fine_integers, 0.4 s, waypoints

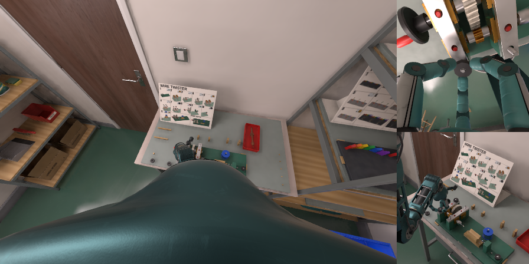R 356 111 125, 0 0 -100, -86 -51 0, 26, tips 0 -21 151, 19 11 152, -19 11 151. Base. Camera 97 4 919, 50 3 -87, 7 -100 0
35613,11100,12470,-27290,15483,-38,2592,0,-2058,15079,1851,1069,15154,-1890,1091,15128,0,0,0

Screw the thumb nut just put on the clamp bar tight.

35491,11005,12387,-28591,12992,27,2782,0,-2174,14974,1922,1052,15056,-2009,1202,15025,-4,-8,-2
